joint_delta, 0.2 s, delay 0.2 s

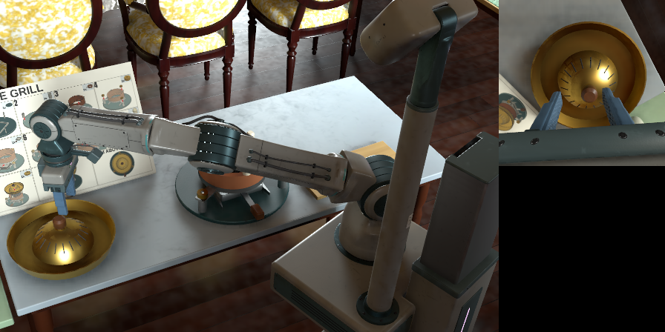R joints -56 66 -47 39 42 86 -12, 578 468 140, -1 -1 -100, -65 76 0, 56. Torso joints 481. Base. Camera -562 1066 1259, 53 -56 -63, -71 -71 3

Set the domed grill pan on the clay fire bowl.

R528549515426506499528500 B500500500
